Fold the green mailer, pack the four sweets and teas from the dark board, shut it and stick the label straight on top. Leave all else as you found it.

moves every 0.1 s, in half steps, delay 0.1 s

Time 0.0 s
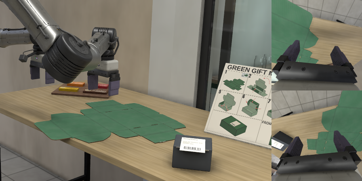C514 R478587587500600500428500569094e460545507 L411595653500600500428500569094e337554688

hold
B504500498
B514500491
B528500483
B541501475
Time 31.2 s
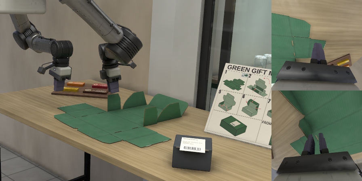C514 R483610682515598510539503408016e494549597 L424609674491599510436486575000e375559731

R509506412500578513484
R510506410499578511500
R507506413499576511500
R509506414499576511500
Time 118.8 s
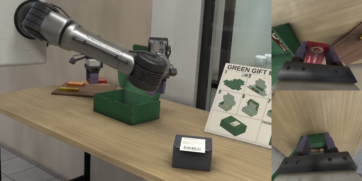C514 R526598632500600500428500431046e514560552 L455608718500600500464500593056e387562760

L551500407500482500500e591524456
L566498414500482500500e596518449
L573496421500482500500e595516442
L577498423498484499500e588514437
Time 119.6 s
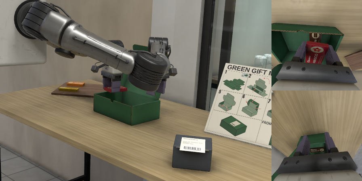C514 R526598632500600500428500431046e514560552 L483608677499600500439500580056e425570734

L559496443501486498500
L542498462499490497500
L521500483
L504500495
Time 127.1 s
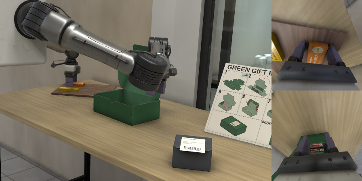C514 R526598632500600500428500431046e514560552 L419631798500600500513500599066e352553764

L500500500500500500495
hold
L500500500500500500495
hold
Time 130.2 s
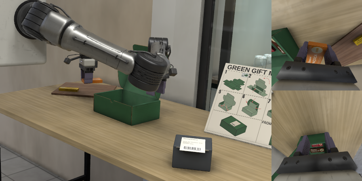C514 R526598632500600500428500431046e514560552 L450608716500600500461500592049e380559762

L558500408500486500500
L564498413500484500500
L570498418500484500500e597518447
L577498423498484499500e595512442
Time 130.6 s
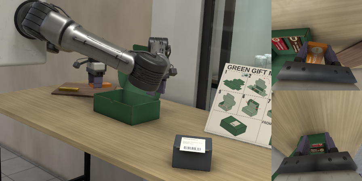C514 R526598632500600500428500431046e514560552 L463608695499600500450500587049e401567752

L580498426499484497500e590510438
L580498426501484498500
L579496424501484498500
L579496424500484500500
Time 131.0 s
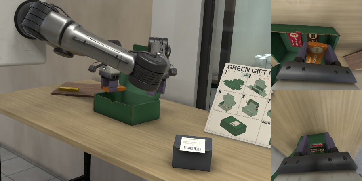C514 R526598632500600500428500431046e514560552 L480608679500600500440500580049e421569739

L576498429500486500500
L561498444499488497500
L542498462499492497500
L521500483
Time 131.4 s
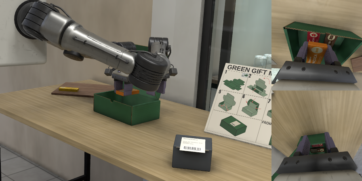C514 R526598632500600500428500431046e514560552 L495607664500600500432500574049e435569722

hold
hold
hold
L505514504
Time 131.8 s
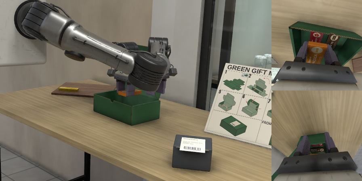C514 R526598632500600500428500431046e514560552 L496607663500600500432501573049e437569719

L510530511
L508550510e495512496
L504564506e494518493
L502570501
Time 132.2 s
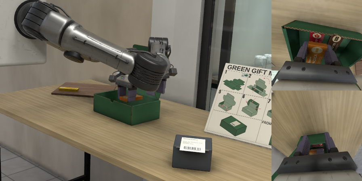C514 R526598632500600500428500431046e514560552 L498616665500600500432500573049e436571719

L500568500
L500552500
L500536500500500500512
L502516501
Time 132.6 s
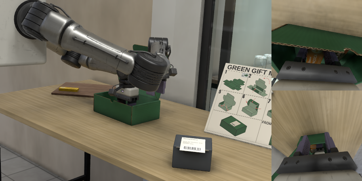C514 R526598632500600500428500431046e514560552 L498628665500600499432500573049e434577716

hold
L500500500
hold
hold
L498456499
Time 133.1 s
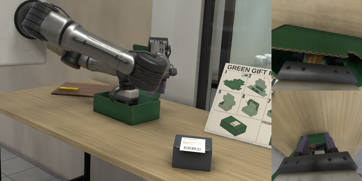C514 R526598632500600500428500431046e514560552 L498630665500600499432500573061e434578716

L496412498
L490394502e513456526
L479404508500504500500e505458533
L456438533502510501500
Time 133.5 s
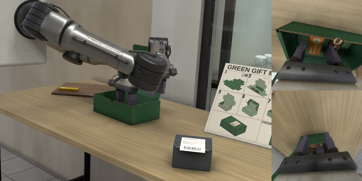C514 R526598632500600500428500431046e514560552 L497615665500600499432501573061e436572719

L434474558502516501500
L423496573499520502500
L422504574499520502500
L425506573499520502500
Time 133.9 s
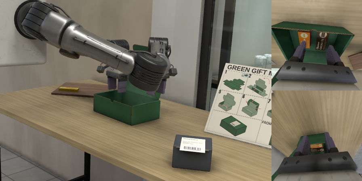C514 R526598632500600500428500431046e514560552 L485607675501600500440500580061e427569733

L425506573500520500500e418488568
L424506575502520501500
L424506575501520503500
L426506576499520502500
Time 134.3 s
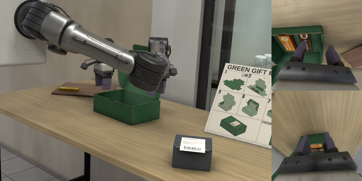C514 R526598632500600500428500431046e514560552 L469608692501600500453500588061e409567748

L428506575500520500500
L431506579500520500500
L436506583499520502500
L439506584499520502500
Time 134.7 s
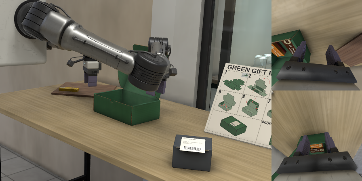C514 R526598632500600500428500431046e514560552 L453609709501600500467500594061e388563759

L440506587502520501500e408462524
L440506587502518501500e410460518
L441506585500518500500e414462511
L441506585500520500500
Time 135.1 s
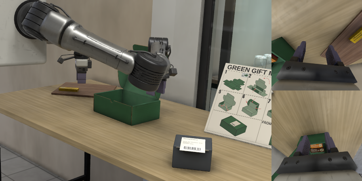C514 R526598632500600500428500431046e514560552 L440610728500600500481500598061e367555764

L442506588500520500500
L443506586500520500500
L441506585500520500500
L441506585500520500500
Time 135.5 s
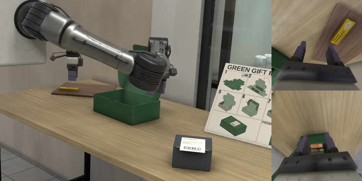C514 R526598632500600500428500431046e514560552 L427612747500600499497501600061e349548765

L442506584502518501500
L454504567502514501500
L471502544500510500500
L486502522
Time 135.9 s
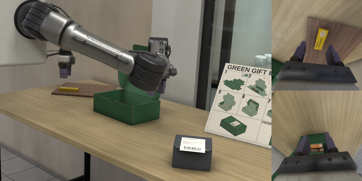C514 R526598632500600500428500431046e514560552 L415613764500600500510500599061e338542763

hold
hold
hold
L499528502
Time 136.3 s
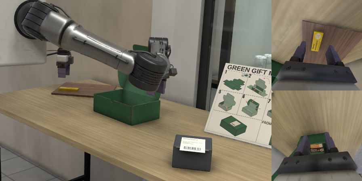C514 R526598632500600500428500431046e514560552 L414613767500600500512500599061e336541762

L498556504
L497570503
L497566501
L497552501
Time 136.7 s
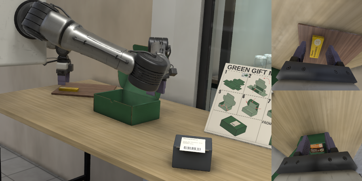C514 R526598632500600500428500431046e514560552 L413625768500600499512501599061e338545763

L500536500
L500516500
L500504500
hold
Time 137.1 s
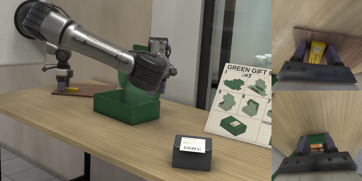C514 R526598632500600500428500431046e514560552 L413631768500600500512500599061e340548762

L500500500500500500495
hold
hold
L500500500500500500495
L500500500500500500495
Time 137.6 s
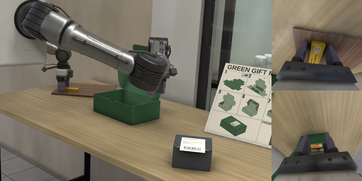C514 R526598632500600500428500431046e514560552 L413631768500600500512500599054e340548762

L500500500500500500495
L500500500500500500495
L500500500500500500495
L500500500500500500495
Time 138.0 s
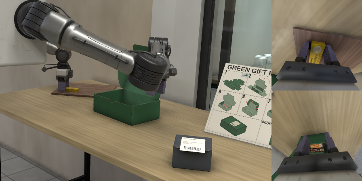C514 R526598632500600500428500431046e514560552 L413631768500600500512500599044e340548762

L500500500500500500495
L500500500500500500495
L500500500500500500495
L500500500500500500495
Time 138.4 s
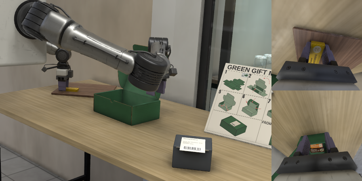C514 R526598632500600500428500431046e514560552 L413631768500600500512500599036e340548762

hold
L500500500500500500495
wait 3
L500476500
L500448500
L499422502500494500500
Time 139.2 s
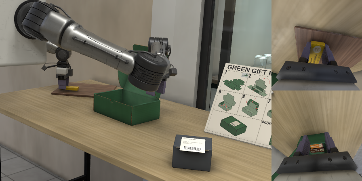C514 R526598632500600500428500431046e514560552 L413628768500600500512500599035e340548762

L503408497500488500500
L515416476500482500500e497472503
L531434451500478500500
L543462430500478500500
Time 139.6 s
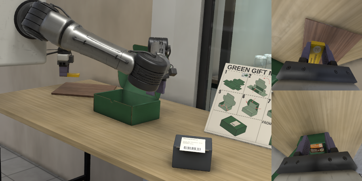C514 R526598632500600500428500431046e514560552 L415610764500600500501500600035e336541763

L552488416497478501500
L556500411498478499500
L555504413500480500500
L553504412500482500500
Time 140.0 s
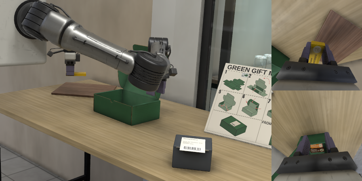C514 R526598632500600500428500431046e514560552 L425606748500600500486500599035e346545765

L553504412500480500500e580532503
L555504413498480499500
L555502413498480499500
L553502412500480500500
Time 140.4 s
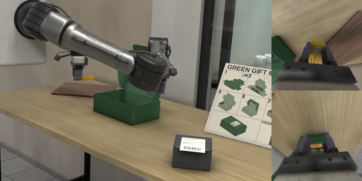C514 R526598632500600500428500431046e514560552 L436607729500600500472500596035e363553765

L554504415500480500500
L556504416500480500500
L560502417500480500500e598530468
L565500420498482499500e599524462
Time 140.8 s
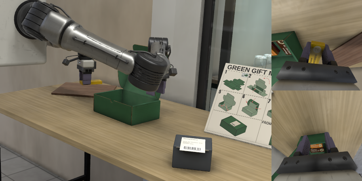C514 R526598632500600500428500431046e514560552 L450608708500600500456500590035e384562760

L571498427498482499500
L574496428501480498500
L577496432501480498500
L578496435500480500500
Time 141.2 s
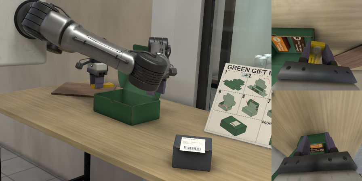C514 R526598632500600500428500431046e514560552 L465608691500600500443500582035e405567750

L575496437500480500500
L558498450501486498500
L540498465501490498500
L520498485
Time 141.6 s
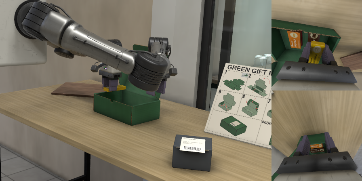C514 R526598632500600500428500431046e514560552 L479607680500600500433500575035e421570738

hold
L499500502
hold
L502502501
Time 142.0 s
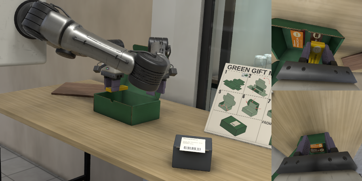C514 R526598632500600500428500431046e514560552 L481607678500600500432500573035e424570735

L507514508
L511530514e497502501
L509550513
L506564507
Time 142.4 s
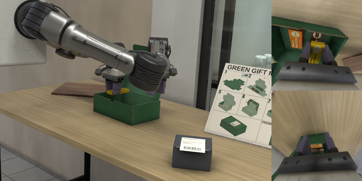C514 R526598632500600500428500431046e514560552 L483612679500600500432500573035e423570735

L502572501
L502572501
L502556501
L500538500500498500511
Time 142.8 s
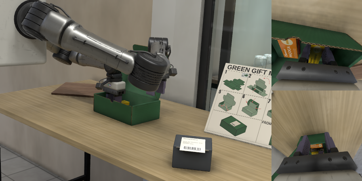C514 R526598632500600500428500431046e514560552 L484627680500600500432500573035e421576733

L500518500
hold
L500500500
hold
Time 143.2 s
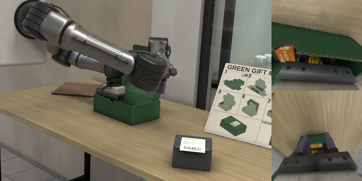C514 R526598632500600500428500431046e514560552 L484631680500600500431500573039e420579732

hold
hold
hold
R491480509 L498458499
R481456518 L497418497e511464518
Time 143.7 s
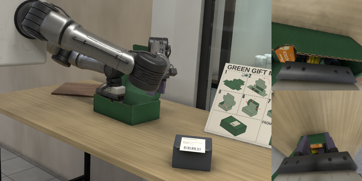C514 R526597632500600500428500431046e514560552 L483630680500600500431500572046e420579732

R471432529e517474530 L497402497e515456520
R465420534e525448538 L494408495501500498500e514460517
R462414535e528424539 L485434495509500489500e504472515
R462412535e525416542 L477464494520500480500
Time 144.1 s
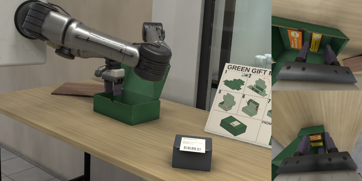C514 R519582639501600500428500431046e518554557 L482610679502600501431501573046e423571735

R461412537e520416542 L472486494523500478500
R464414541e514422551 L474500495523500478500
R475424555e510422560 L475506497524500476500
R489436572e507438576 L473508496524502476500
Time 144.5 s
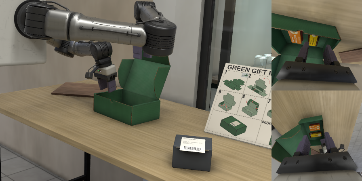C514 R512565646501600500428500431046e522536567 L477607678517597516431500573046e422568737

R505456586e499460590 L473506496524500476500
R516474595 L475506497522500477500
R524482597 L486518498513500486500
R528484597 L496530498
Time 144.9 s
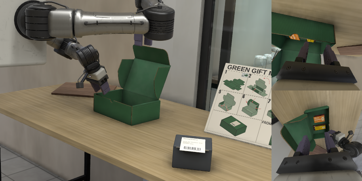C514 R513554667500600500428500431046e523526585 L471609677536587533432500573046e422570737

R541490593 L502536501
R552498588 L501530503
R562504581 L499518502
R569508575 L498514499
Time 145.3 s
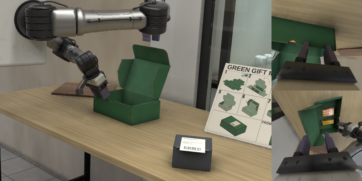C514 R523552687499600499428499431046e518523605 L471614677537586534431500573046e421573736

R568508568 L498514499
R562508561
R544524542
R520548518e487512525
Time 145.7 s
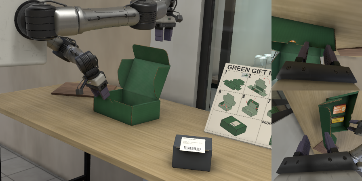C514 R537554701499600500428499431046e510521624 L471614678537586535431500573046e421573736

R503558497
R494550489
R487536485500502500500
R482520481
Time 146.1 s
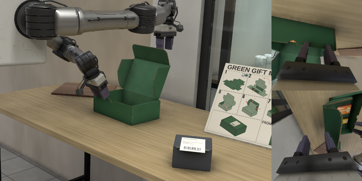C514 R537564701500600500428500431046e509526625 L471614678537586535431500573046e421573736

R475516473
R466516465
R461524460
R459534459
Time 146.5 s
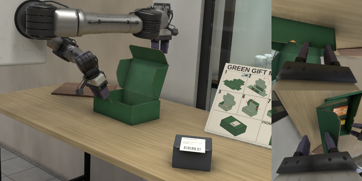C514 R532567696500600500427500432046e514529617 L471614678537586535431500573046e421573736

R451544453
R442550445
R436550438e518526440
R436544438
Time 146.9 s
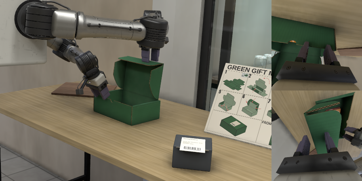C514 R520576685500600500427500432046e518536605 L471614678537586535431500573046e420573736

R442542445
R449544453
R457546459501498498500
R462548463504500495500
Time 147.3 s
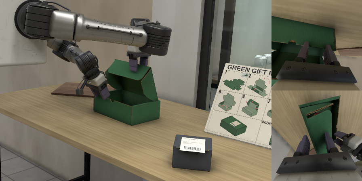C514 R509583675500600500427500432046e521540594 L471614678537586535431500573046e421573736

R468548470509500489500 L492504494
R473546472518500480500e498538462 L484490486
R478542477524500476500 L465474486e502492505
R482540481525500474500 L441466495e501472518
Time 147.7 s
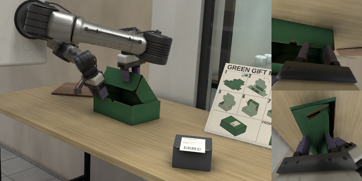C514 R501594667512599511428516432047e521547586 L469613676536587534431500573046e421573736

R490528489518500480500 L446476502e500468520
L474490504
R500504500
hold
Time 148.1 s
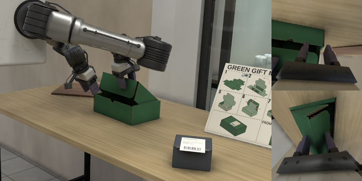C514 R499598665523595521431531435047e520551580 L460609676536587534431500573046e421569739

L500500500500500500497
R499512497505500494500 L487496518495500506500e491474524
R494526493513500486500 L469492548486500516500e461452557
R492532494516500485500 L460490568480500520496e430452571
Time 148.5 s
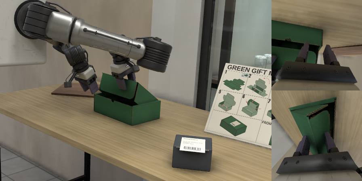C514 R498599664526594524432535436047e520552579 L458608678534589532432500573043e420566741

R492532494512500488500 L461490570477500522495
R494532495508500493500 L476490568478500523500
R495532496503500497511 L495492568478500523497
R493528492493500506500 L518494567479500521500
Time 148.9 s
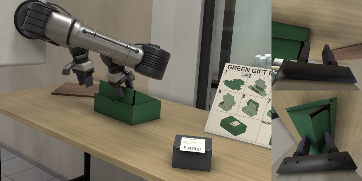C514 R496606663533589531435545439047e519557576 L452606694518597516432500573035e404558755

R489526486481500518500 L533494568479500521500
R489524486476500524500 L536496556482500520500
R492526490475500526500 L528496539487498514500
R493526492474500528500 L516498523492500507500
